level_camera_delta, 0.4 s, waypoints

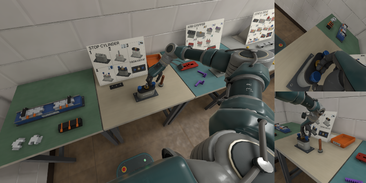R 111 542 457, 0 100 0, -90 0 -43, 33, tips 14 22 124, 24 70 125, 6 70 125, -10 40 66, -22 39 60. Base. Head -20 55. Camera 671, 0 82 57, 100 0 0

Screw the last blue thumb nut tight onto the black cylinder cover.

R499501498500396500501t499499500i500500500m500501500r500500500l500500500 B500500500
